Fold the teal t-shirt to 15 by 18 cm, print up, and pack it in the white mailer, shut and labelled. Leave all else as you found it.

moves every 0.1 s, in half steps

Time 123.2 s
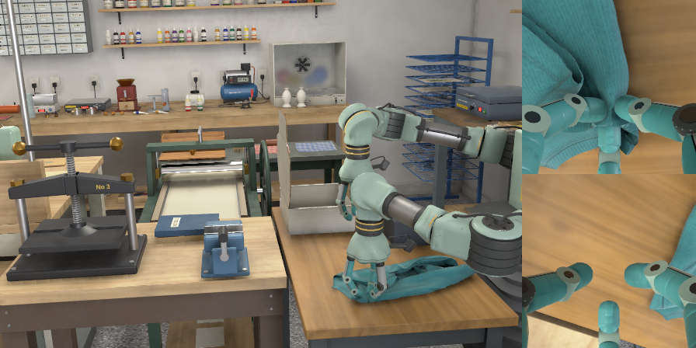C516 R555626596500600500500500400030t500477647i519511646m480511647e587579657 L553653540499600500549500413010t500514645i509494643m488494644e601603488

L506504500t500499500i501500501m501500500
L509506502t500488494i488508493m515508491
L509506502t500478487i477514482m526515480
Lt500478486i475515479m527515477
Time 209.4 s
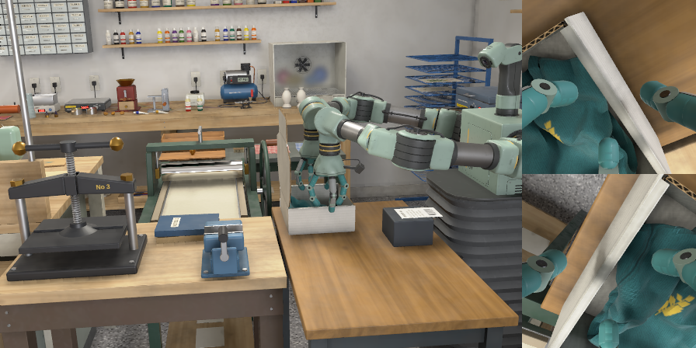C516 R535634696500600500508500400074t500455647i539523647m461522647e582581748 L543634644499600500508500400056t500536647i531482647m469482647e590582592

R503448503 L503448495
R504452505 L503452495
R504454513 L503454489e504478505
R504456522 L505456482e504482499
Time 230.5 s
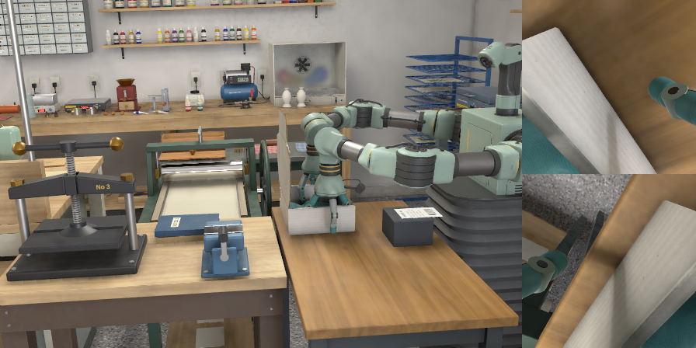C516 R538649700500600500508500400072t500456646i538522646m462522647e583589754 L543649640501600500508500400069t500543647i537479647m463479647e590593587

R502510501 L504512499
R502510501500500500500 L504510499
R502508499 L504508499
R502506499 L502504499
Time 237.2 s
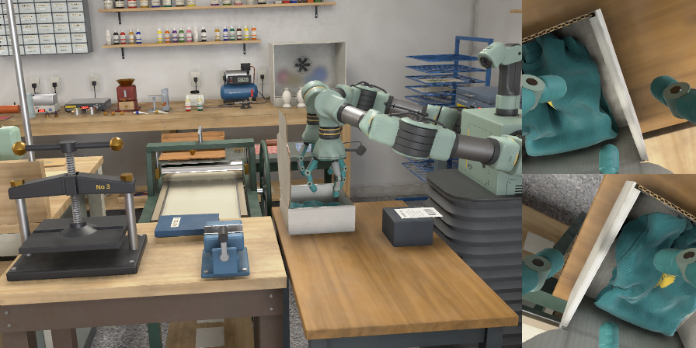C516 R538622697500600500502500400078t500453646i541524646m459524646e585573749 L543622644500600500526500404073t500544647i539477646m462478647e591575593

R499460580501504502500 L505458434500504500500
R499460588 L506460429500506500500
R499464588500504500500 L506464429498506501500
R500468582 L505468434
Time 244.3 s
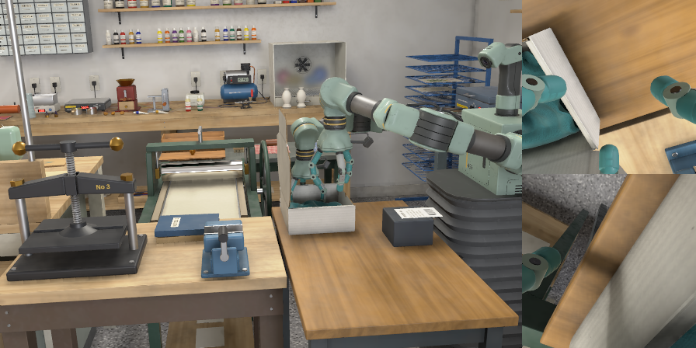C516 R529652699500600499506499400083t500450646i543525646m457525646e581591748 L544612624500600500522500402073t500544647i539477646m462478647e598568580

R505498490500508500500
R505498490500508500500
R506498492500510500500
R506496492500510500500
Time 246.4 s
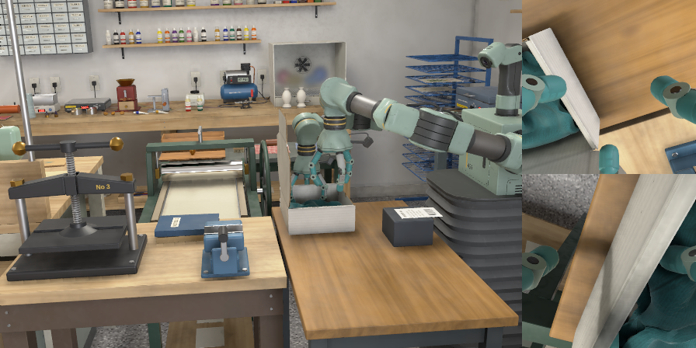C516 R530647697500600500492500400086t500449646i544525646m456525646e581589747 L544612624500600500522500402073t500544647i539477646m462478647e598568580

R505458503
R505450503
R505446503
R505442503
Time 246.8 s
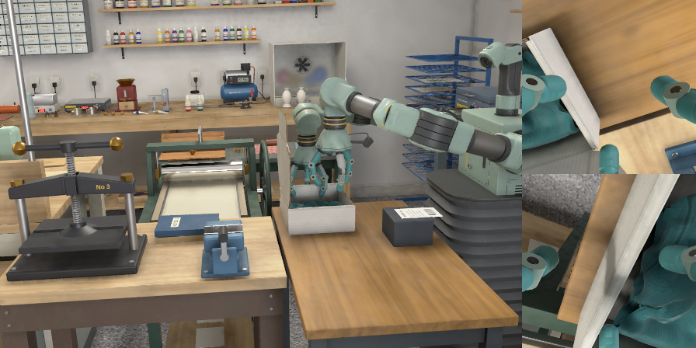C516 R531639698500600500492500400086t500449646i544525646m456525646e582584747 L544612624500600500522500402073t500544647i539477646m462478647e598568580

R504442501 Lt500496500i496502500m504502500
R504440501 L502496501t500488500i490506500m511506500
R505442503 L502494501500504500500t500488500i490506500
R505442503 L501488502499508502500t500494500i491505500m505503500
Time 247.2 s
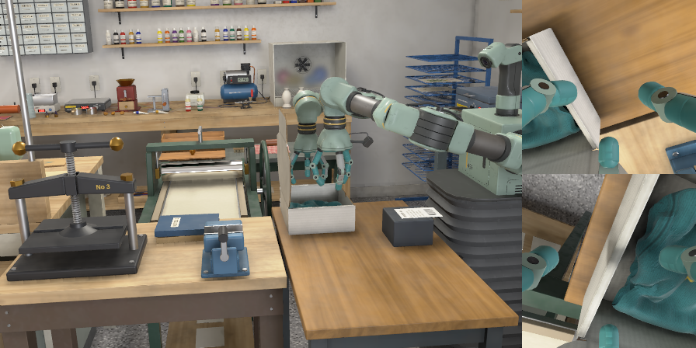C516 R531629698500600500492500400086t500449646i544525646m456525646e583578746 L544612624500600500521500402052t500533647i530483647m471483647e598568580

R506448505t500504500i496498500m504498500 L501486502499512502500t500496500i496502500m504503500
R504450505501498502500t500512500i489494500m511494500 L501480502499514504500t500496499i497501499m504502499
R504452505501496502500t500512500 L501478502499518504500t500488497i488507496m514508495
R502454508501492502500t500512500i490494500m510494500 L499474502497522505500t500496499i496503499m505503498
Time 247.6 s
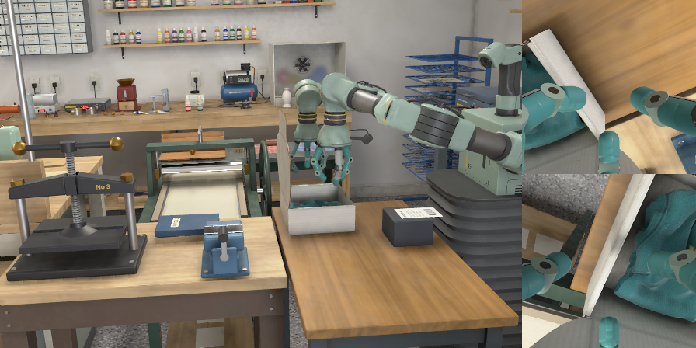C516 R531621699499600500494500400064t500460646i535520646m465520646e584573746 L543609624497600499511500401033t500525645i522487645m479488645e598566581

R503454510501486502500t500511500i490494500m510494500 L499472502497524505500t500503501i501499501m497499501
R504454513501482504500t500504499i495497499m505497499 L499470502497526505500i505497502
R505452515502478506500t500513496i484491494m517490494 L497468503497530505500
R503452518502474506500t500501500i499500500m501499500 L497466505496532507500t500501500
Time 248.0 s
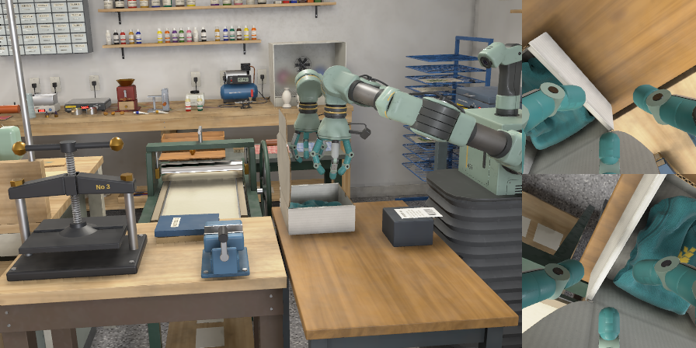C516 R531613701497600500505500400036t500473644i522513643m478513644e586567746 L542604625494600498495498400043t500530647i525485646m474486646e599563582

R504452520502470508500t500509498i489494497m511493497 L497466505496534507500
R503454522504468507500t500497502i504502503m495503503 L497466503496534507500m500499500
R503454522504466507500t500505499i493496498m507496498 L497466503496534507500
R502456520504464507500t500496502i506503503m494504502 L495466504496534507500
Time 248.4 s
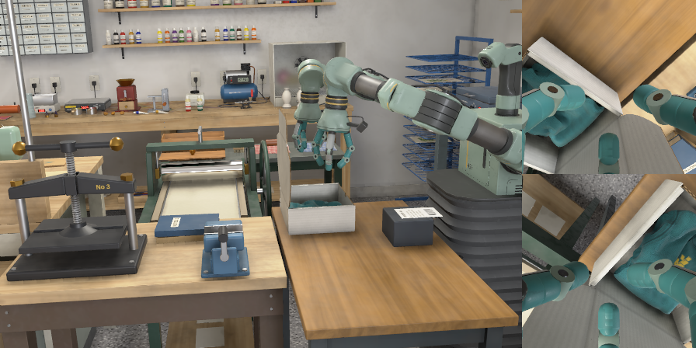C516 R531605705493600501524503403031t500475645i520511644m480511644e588562748 L541599626489599497475495403044t500530646i526485646m474485646e600559584

R501456518502462508500i505503502 L494466502496536507500
R503460518503462510500 L494468502496536507500
R503462518503460510500 L494472502498536507500
R503464518503460510500t500499500 L495474504498534507500
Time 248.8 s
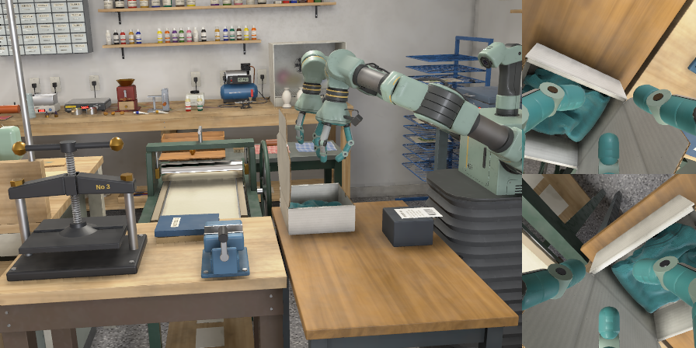C516 R531599708487599500546506411043t500471647i526515647m475515646e591558751 L540594626485599498455491411044t500530646i526485646m474485646e602555585

R501466516503462510500 L494476502498532507500
R500470515502462508500 L494480502496530507500
R501472510502464508500 L492484500496528507500
R500476508502466508500 L492488500498528507500
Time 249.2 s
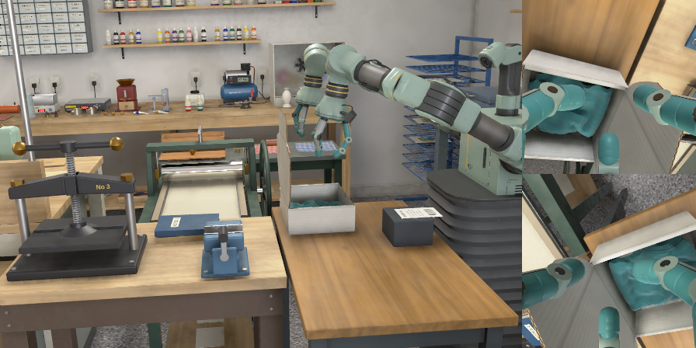C516 R530594710483599498564510424044t500470647i526515647m474515646e594555753 L538591626480598499440487421044t500530646i526485646m474485646e603554585

R500480506502468508500 L489488499498528507500
R497482503502468508500 L489490499498528507500
R496484501502468508500 L485490498498530507500
R492486500502468508500 L483492499498532507500
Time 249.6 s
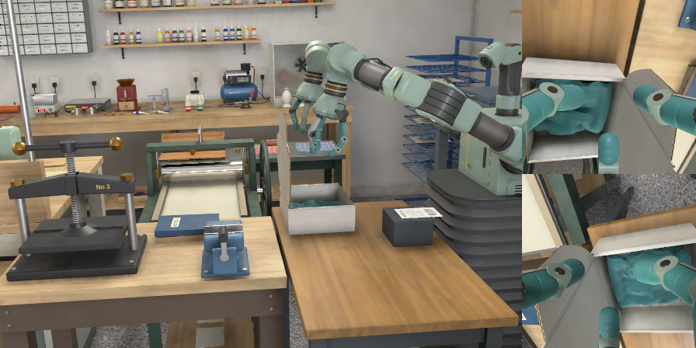C516 R529591711479598496577514438044t500470647i526515647m474515646e595554755 L535589626477597502428484432044t500530646i526485646m474485646e603553585

R487488500504466507500 L479492498496532507500
R483488499504466507500 L477492501496532507500
R479488500503464510500 L475492499496532507500
R477488501503464510500 L475492499496532507500
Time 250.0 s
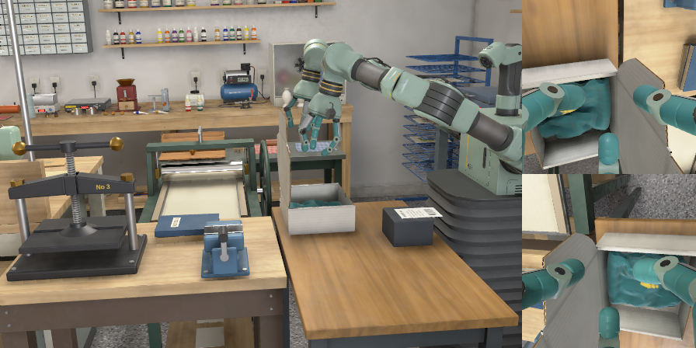C516 R525590711476597493587519455044t500470647i526515647m474515646e595554754 L530588626474596504417479448044t500530646i526485646m474485646e602554586

R475488501503464510500 L474492497496532507500
R473488500502464508500 L475492499496532507500
R472490498502464508500 L474494497498532507500
R470490499502466508500 L474494497497530505500
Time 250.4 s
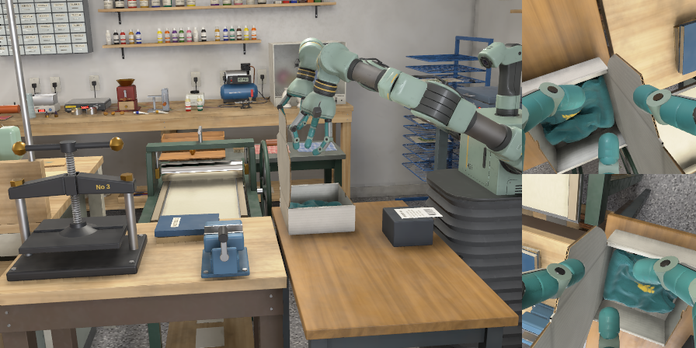C516 R520588711473596489594523476044t500470647i526515647m474515646e594555752 L525587626471595508410475466044t500530646i526485646m474485646e601554589

R471492500502468508500 L474494497497528505500
R473492500502470508500 L477494499497526505500
R473492502502470508500 L479496500498524507500
R477492501502474508500 L481496499498522507500
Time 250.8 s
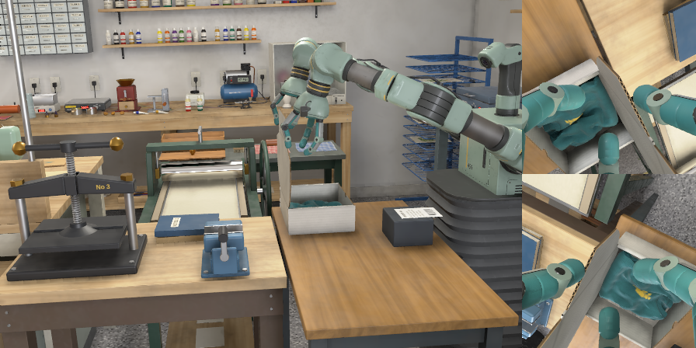C516 R514587711472595485596527494044t500470647i526515647m474515646e592555749 L520587626470595511406472480044t500530646i526485646m474485646e599555592

R479492500502476508500 L483494499497520505500
R483494499502480506500 L487494498499516504500
R485494498501484504500 L489496499499514502500
R489496499501488502500 L493498498499510502500
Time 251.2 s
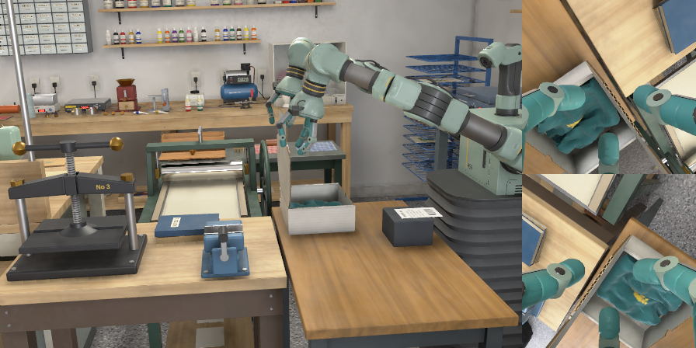C516 R511586710471594482595530505044t500470647i526515647m474515646e590556745 L517586626469594513405470490044t500530646i526485646m474485646e598556595

R496496499501492502500 L498498499
R500498500 L502498499501504502500
hold
hold
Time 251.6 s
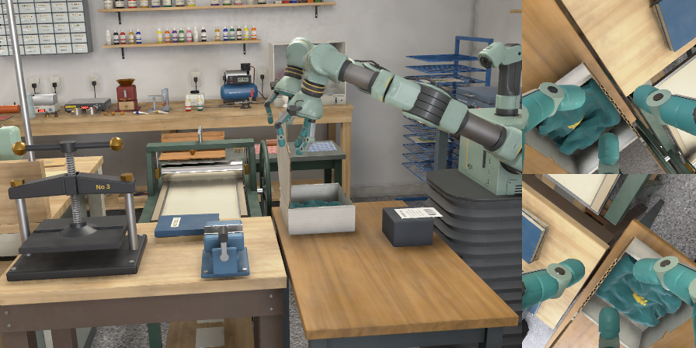C516 R510586711471594481595531508044t500470647i526515647m474515646e590556743 L517586626468594514405469493044t500530646i526485646m474485646e598556596

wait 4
R506498498
hold
R506498498
hold
hold
R504500499t500499500i501501500m499501500 L506500500t500501500i501499500m499500500
R506502498 L506504500
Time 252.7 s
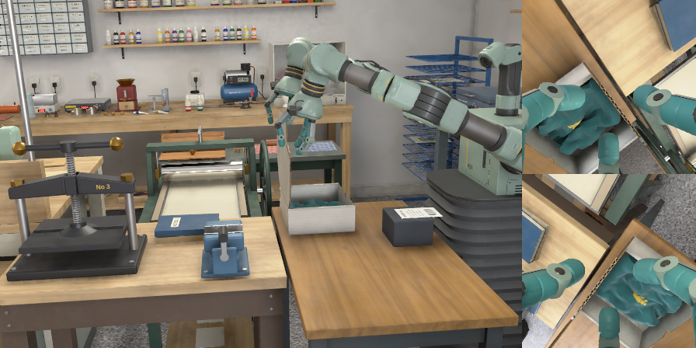C516 R510586710471594482595531508044t500470647i526515647m474515646e590556743 L517586626468594514405469493044t500530646i526485646m474485646e598556596

R506506498 L504508501
R506510498 L504510501
R503512497 L504512501
R503512497 L504512501
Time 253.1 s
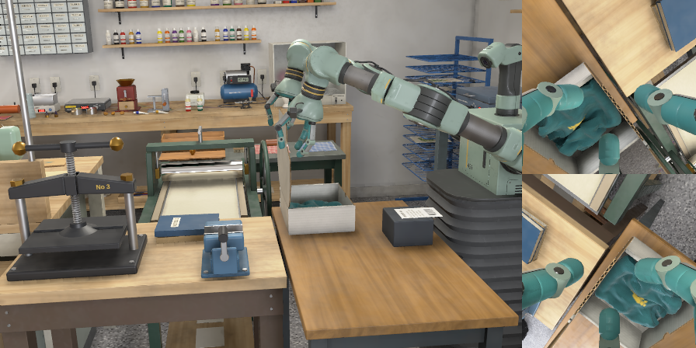C516 R510588710471594482595531508046t500469647i527516647m473516646e590557744 L517588626468594514405469493046t500531646i527484646m473485647e598557594

R503512497 L504512501
R505512496 L504512501
R505512496 L504512501
R506512498 L504512501
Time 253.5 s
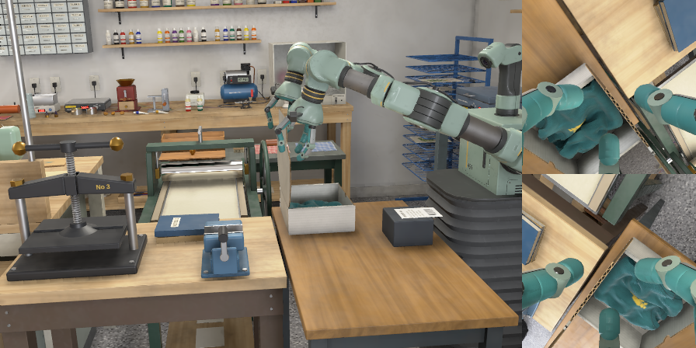C516 R510591710471594482595531508046t500469647i527516647m473516646e589558746 L517591627469594514405469493046t500531646i527484646m473485647e598558593

R503512497 L502512501
R503512497 L502512501
R503512497 L502512501498498501500
R506512498 L504512501
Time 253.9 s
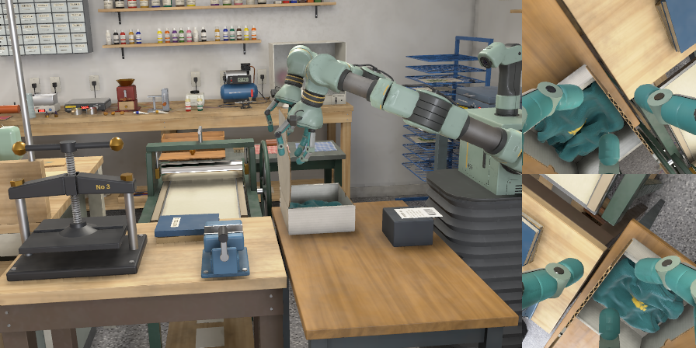C516 R510593709471594482595531508046t500469647i527516647m473516646e589560747 L517593627468594513405469492046t500531646i527484646m473485647e597560592

R506512498 L504512501
R504512499 L504512501
R503512497 L504512501
R503512495 L504512501
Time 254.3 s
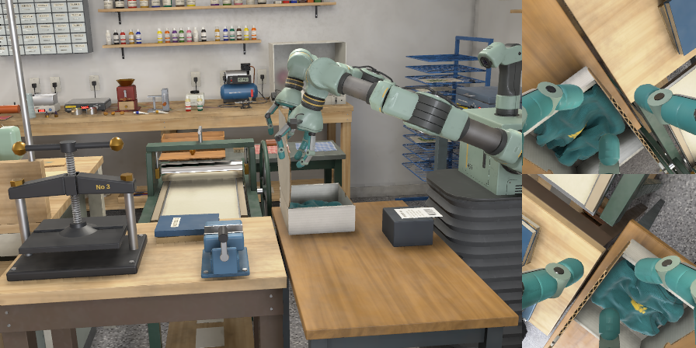C516 R510596709471594482595531508046t500469647i527516647m473516646e589561748 L517595627468594512405469492046t500531646i527484646m473485647e597561591

R505512494 L505512503
R505512496 L505512503
R505512496 L503512503
R504512499 L502514501
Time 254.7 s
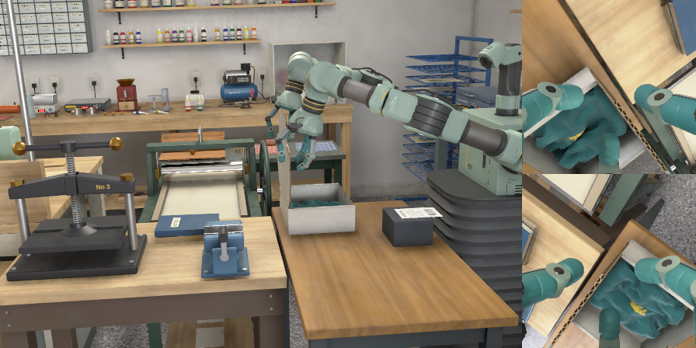C516 R510598708471594482595531508046t500469647i527516647m473516646e589562749 L517598628468594512405469492046t500531646i527484646m473485647e597562590

R503512497 L502512501
R503512497 L504512501
R503510497 L504510501
R504510499 L505512503
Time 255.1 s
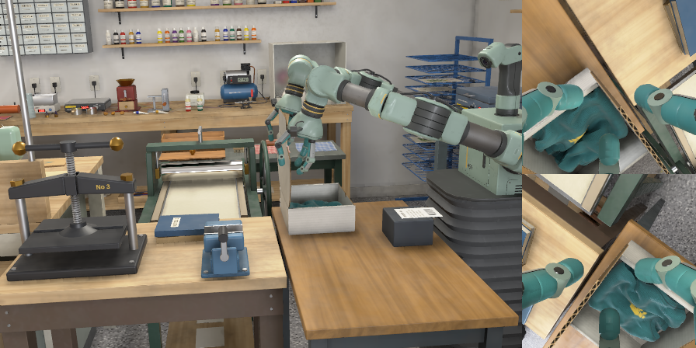C516 R510601708471594482595531508046t500469647i527516647m473516646e588564750 L517600628468594513405469492046t500531646i527484646m473485647e596563589

R506508498 L505508503
L505506503e493516504
R510502499 L508502500
R513500500 L513502500
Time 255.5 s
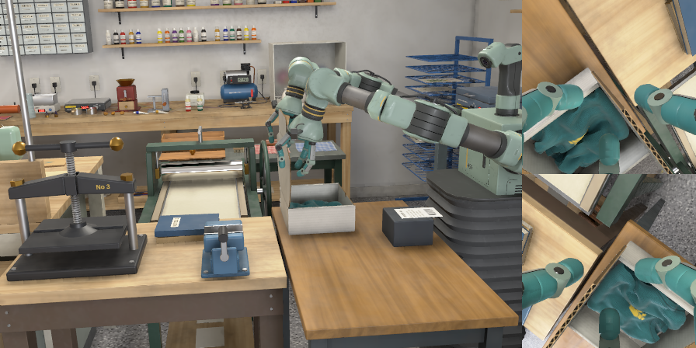C516 R511602708471594482595531508046t500469647i527516647m473516646e588564751 L517602629468594513405469492046t500531646i527484646m473485647e596565588

R517500501 L516500499
R519500501 L517500501
R519500501 L517500501
R516500499 L517500501
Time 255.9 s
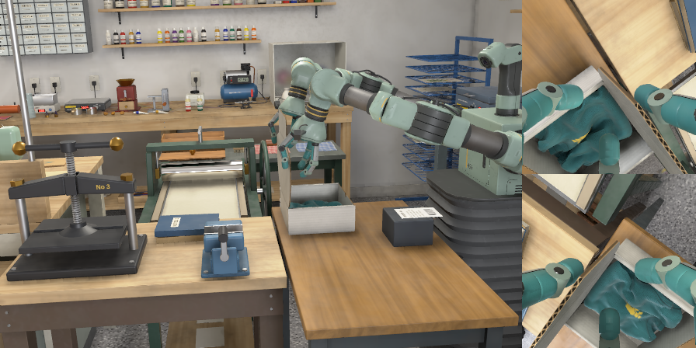C516 R513602708471594482595531507046t500469647i527516647m473516646e589565754 L519602629468594512405469492046t500531646i527484646m473485647e597565586

R516498499 L519500501
R517498501 L518498499
R519498501 L518498499
R519498501 L519498501
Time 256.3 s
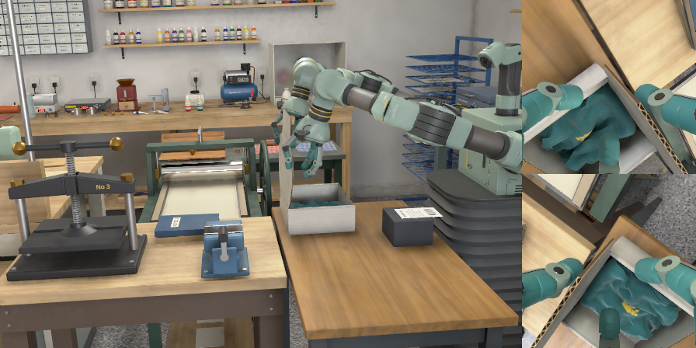C516 R515603708471594482595531508046t500469647i527516647m473516646e590565757 L522603629468594512405469492046t500531647i527484646m473485647e598565583

R516498499 L517498501
R517498501 L517498501
R517498501 L516498499
R517498501 L516500499
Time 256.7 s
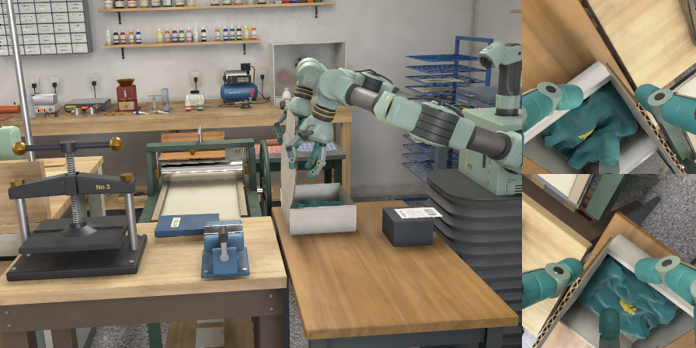C516 R518603709471594482595531508046t500469647i527516647m473516646e592565759 L524603629468594512405469492046t500531647i527484646m473485647e598565581

R515498500 L516498499
R512498498 L513498500
R510498499 L510498499
hold
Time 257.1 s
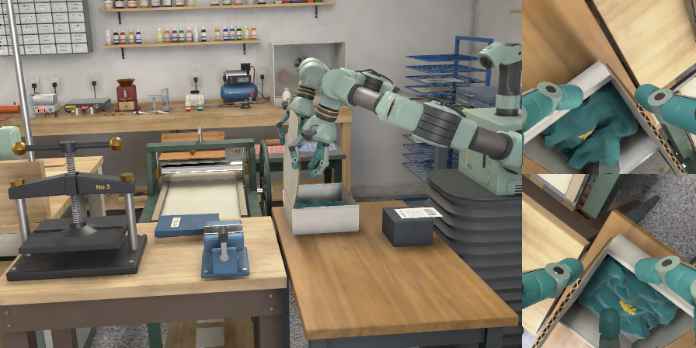C516 R520603709471594482595531508046t500469647i527516647m473516646e592565760 L526603629468594512405469492046t500531647i527484646m473485647e599565580

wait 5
R502496499
hold
hold
hold
Rt500505500i496497500m503498500 Lt500495500i496502500m504502500
R502496499502500499500 L502496499
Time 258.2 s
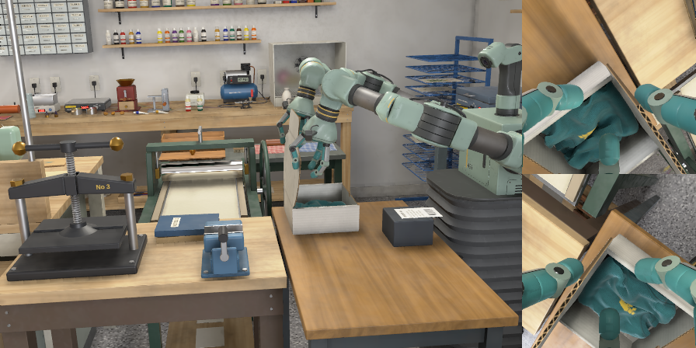C516 R520603709471594482595531508044t500470647i526515647m474515646e592565760 L526603629468594513405469492044t500530647i526485646m474485647e599565579

R500496500t500505500i496497500m503498500 L500496500501500498500t500501500i496503500m504502500
R498496499501502498500t500505500i495497500m504498500 L498496499501500496500i496503500m504502500
R496496499501502496500t500505500m503498500 L496494499501500496500m504502500
R495494497500502494500t500499500i495498500m503498500 L493494498501500496500i496502500m504502500
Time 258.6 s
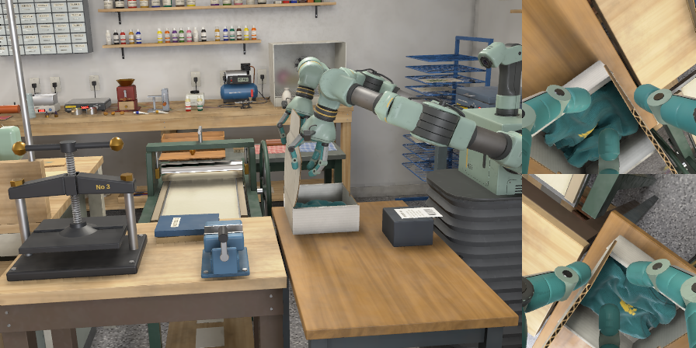C516 R519603709472594482595529507032t500476647i521512647m478513646e592564759 L526603629470595513405471492037t500531647i521488646m479488647e599565581

R493494498t500498500i495498500m504498500 L493492498501498496500i496502500m504503500
R495494497500500494500i495497500m504498501 L493494498500498494500i496502500m504503500
R495494497i495497500m504498501 L495494497500498494500i496502500m504503500
R495494497500502494500i495497500m504497500 L495494497501500496500i496502500m505502500
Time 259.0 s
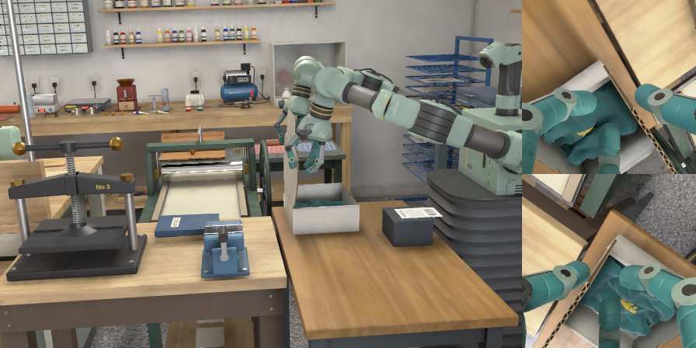C516 R518602708476595483596526507027t500474647i515509647m482511647e590563755 L524602629473595513404474491030t500531647i517490646m484491647e598564584

R496494499501502496500i495497500m505496500 L496494499501500496500i496503500m505502500
R496494499501502496500i495497500m505497500 L496494499501500496500i496503500m505502500
Ri495497500m505497500 Li496503500m505503500
R500496500i495497500m506497500 L499496498501500498500i496502500m505503500
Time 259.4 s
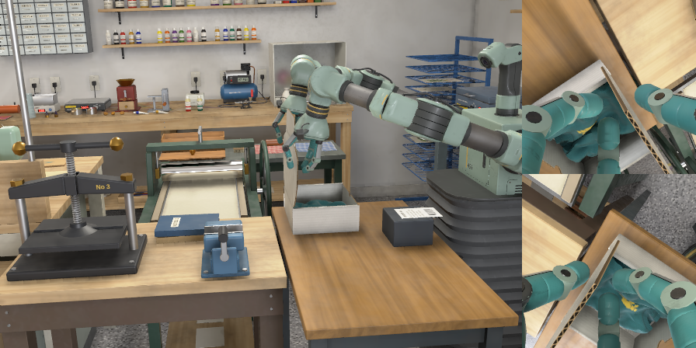C516 R516601708478596483597523506018t500474647i509506647m488507647e589562752 L523602629476596514403477491022t500531647i512493647m489493647e597564587

Ri495497499m506497499 L502496499i496502500m505503500
Ri496497499m506497499 Li496502500m505503500
Rt500501499i499499499 Li496503500m504503500
Rt500508498i491495495m509495495 Li495503500
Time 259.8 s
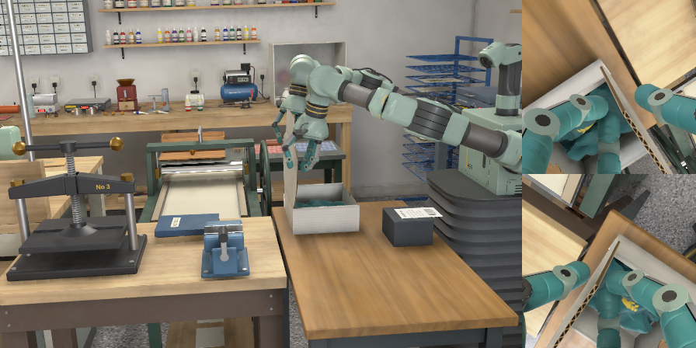C516 R516601708478596483597523506011t500475647i506503647m493504647e589562752 L522601629477596514403478491016t500531647i508496647m494497648e597564588

Rt500504500i497499500m504498500 Lt500497499i496502498m505503497
Rt500504501m503499500 Lt500488497i486507491m515508490
Rt500503501i498501500 Lt500495500i496501499m502500499
Rt500505500 Lt500498501
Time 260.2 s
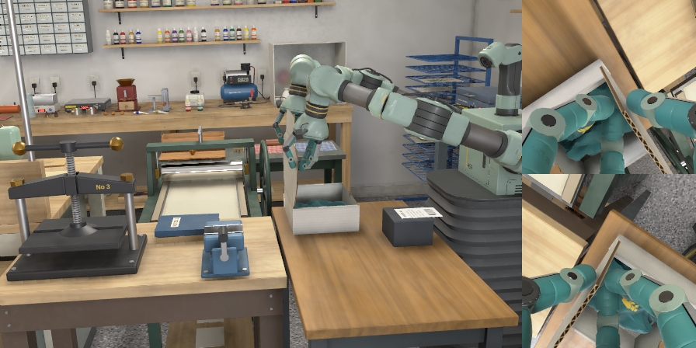C516 R516601708478596483597523506006t500480647i506502648m493503648e589562752 L522601629477596514403478491007t500523645i507499646m495501646e597564588

Rt500502499i495499498m505499498 Lt500499501i497499500
Rt500510495i483493490m517492490 Lt500496500i497500499
Rt500518490i473487479m527486479 Lt500496500
Rt500523487i467484471m532483471 Lt500496501
